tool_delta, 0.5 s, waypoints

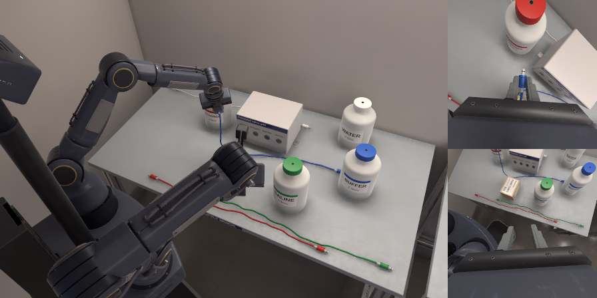R -8 719 559, 4 86 51, 100 0 -9, 36. L -88 955 1095, 4 92 38, 99 -10 13, 15. Base. Camera 1176, -5 73 68, 100 7 0

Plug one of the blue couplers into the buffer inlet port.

R500500500 L426571517481497534485
